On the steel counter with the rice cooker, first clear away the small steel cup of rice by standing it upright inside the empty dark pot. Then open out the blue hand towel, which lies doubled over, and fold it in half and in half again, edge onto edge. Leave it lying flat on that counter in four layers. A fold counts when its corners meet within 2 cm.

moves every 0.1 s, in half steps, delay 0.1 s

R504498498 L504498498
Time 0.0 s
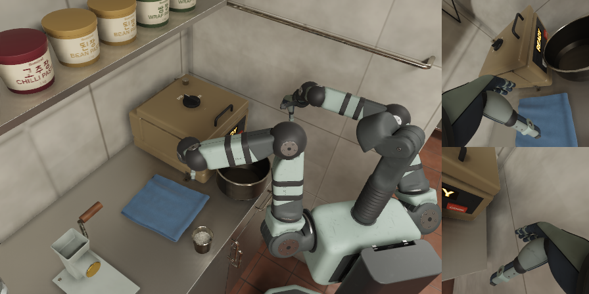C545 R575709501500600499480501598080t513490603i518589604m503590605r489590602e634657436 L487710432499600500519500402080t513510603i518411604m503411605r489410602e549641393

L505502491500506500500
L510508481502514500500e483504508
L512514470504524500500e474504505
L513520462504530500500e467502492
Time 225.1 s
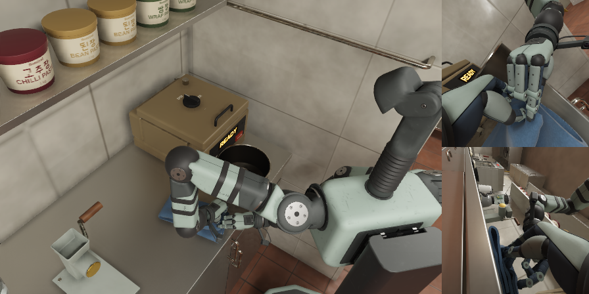C545 R514762411413546516453427451000t512533606i514545606m505538552r492536547e624728440 L514763421515596523446527420012t512478604i512444605m506464563r492466556e487661390

R501496492494496497500 L500480500495498505500
R501496490489494495500 L496470500491498505500t500500501
R501496490487492496500 L494466501491498505500t500499500
R501496490487492496500 L490464501489496507500t500498500
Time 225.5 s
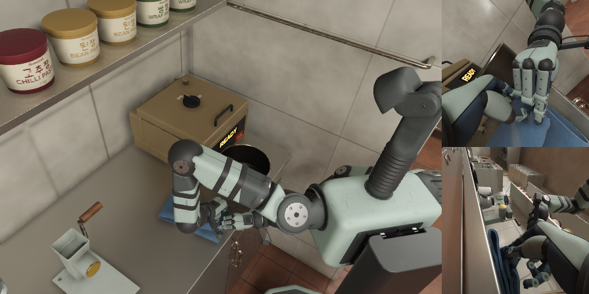C545 R514762409413548511452426453000t512533606i514545606m505538552r492536547e624728440 L513760421512597519447523418013t512479605i512444605m506464563r492466556e489655393

R501496490489494493500 L484462500487496510500
R501496488489494493500 L480462500487496508500
R501496488489492493500 L480464500487496508500
R499496490489492495500 L486474498489498505500
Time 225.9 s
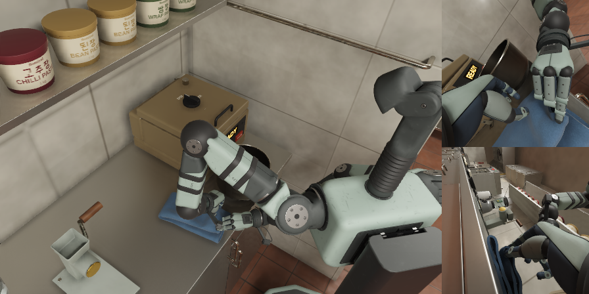C545 R513762407415553502451424457000t512533606i514545606m505538552r492536547e623726441 L510752421506599511448512415011t512478605i512444605m506464563r492466556e497644398

R499496490489494495500
R501498492492496497500 L500496498
R501498494
hold
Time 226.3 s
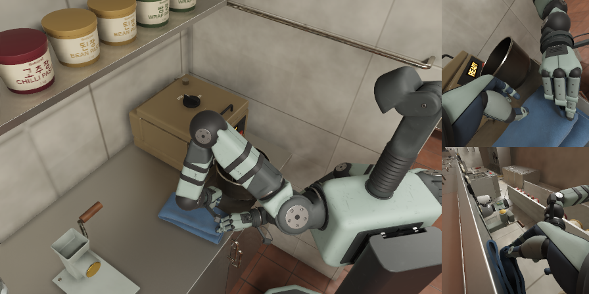C545 R513761405417556494451422461000t511533606i514545606m505538552r492536547e623726441 L507749421504600506449507414011t512477605i512444605m506464563r492466556e501640400

L504498500500500502500
hold
hold
Re504506498
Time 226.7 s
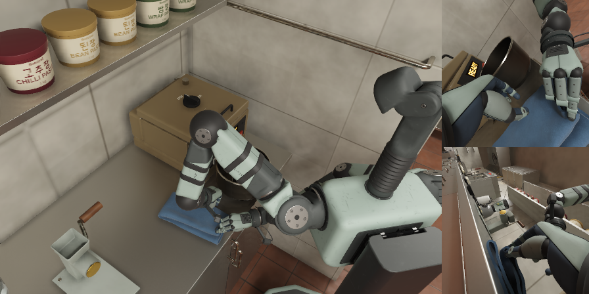C545 R513761405417556494451422461000t511533606i514545606m505538552r492536547e623726441 L507749421503600506449506414011t512477605i512444605m506464563r492466556e502640400

Re509514495
Re513518492
R501496496500502498500e511516493
R501492490498504498500
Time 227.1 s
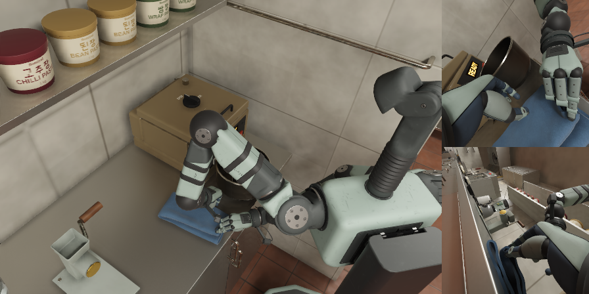C545 R513761405417556494451422461000t511533606i514545606m505538552r492536547e624728440 L507749421503600506449506414011t512477605i512444605m506464563r492466556e502640400

R498492486498508498500
R496492484498510500500
R496496482498510500500
R498502482498510498500
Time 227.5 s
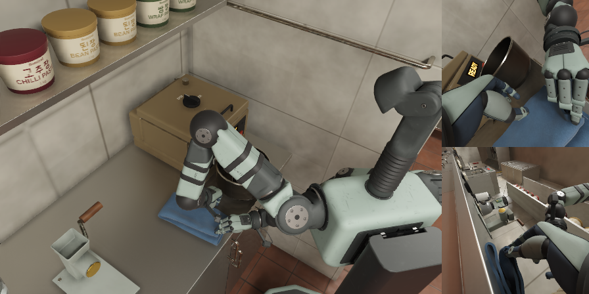C545 R512760403417556497448422465000t511533606i514545606m505538552r492536547e625730439 L507749421503600506449506414011t512477605i512444605m506464563r492466556e502640400

R498502486498508500500
hold
hold
hold
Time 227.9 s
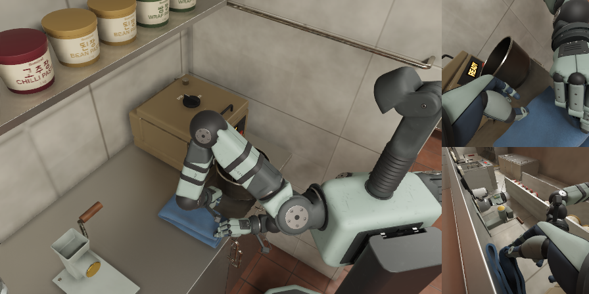C545 R511761400418557501446422469000t511533606i514545606m505538552r492536547e624732436 L507749421503600506449506414011t512477605i512444605m506464563r492466556e502640400

hold
Rt503520493i503484494m500500501r500500501
Rt502509497i501494498m500499504r500499504
Rt501495498i499506499m500499507r500500506
Rt501491498i498512500m500500506r500498507
Rt501491498i499512499m500500505
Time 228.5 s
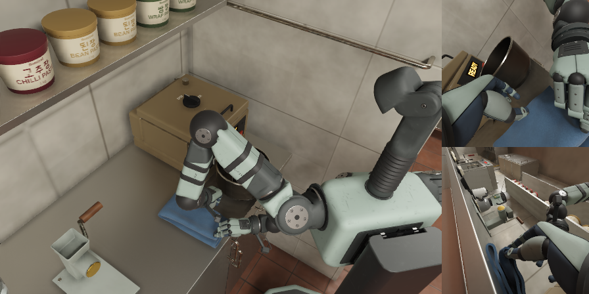C545 R511761400418557501446422469000t511531606i514545606m505537556r492535550e624732436 L507749421503600506449506414011t512477605i512444605m506464563r492466556e502640400

Rt501493499m500499503r500499503
Rt500497500i500502500m500499503
hold
Rt500501500
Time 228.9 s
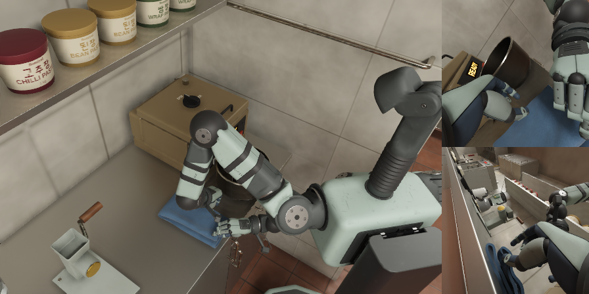C545 R511761400418557501446422469010t513524604i513556606m505536562r492534555e624732436 L507749421503600506449506414011t512477605i512444605m506464563r492466556e502640400

Rt500501500
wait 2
R508498497
R518498496
R526498495
R527498493500500500500
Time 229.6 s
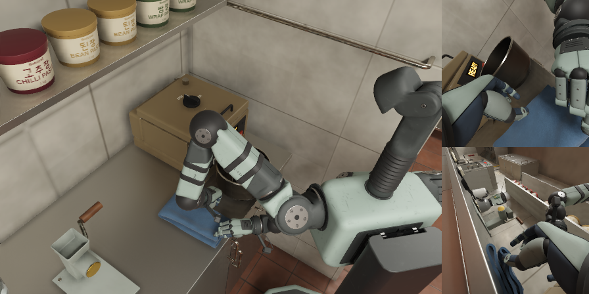C545 R513760400418557501446422469010t512524604i513556606m505536562r492534555e625732436 L507749421503600506449506414011t512477605i512444605m506464563r492466556e502640400

R525496493500500498500
R526496495501502496500
R530494494501504492500
R534490496502506486500e521494520
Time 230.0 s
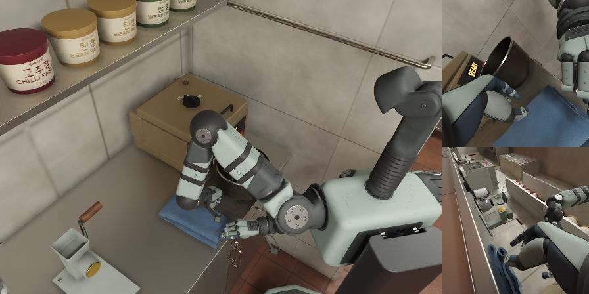C545 R518760399419559502444423469010t512524604i513556606m505536562r492534555e628732439 L507749421503600506449506414011t512477605i512444605m506464563r492466556e502640400

R540486501503510479500e523488525
R545484506505512473500e520482530
R546486512506512471500
R543488521506512471500
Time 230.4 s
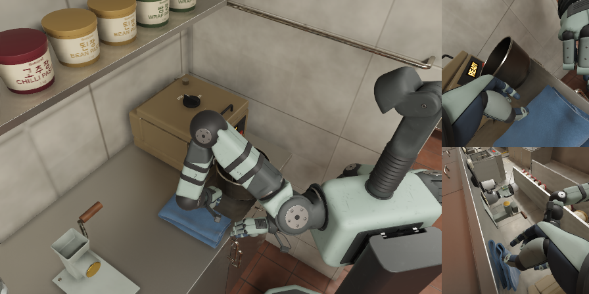C545 R528758400432573511428437473010t512524604i513556606m505536563r492534555e634728446 L507749421503600506449506414011t512477605i512444605m506464563r492466556e502640400

R537490524507512475500
R531492520505510479500
R522494511504506485500
R511496505
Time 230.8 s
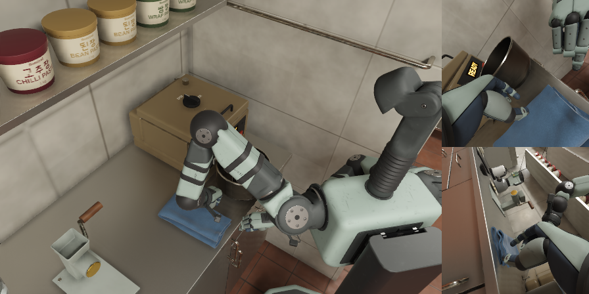C545 R535757405445581517417449476010t512524604i513556606m505536563r492534555e636724450 L507749421503600506449506414011t512477605i512444605m506464563r492466556e502640400

hold
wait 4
R501500496
hold
hold
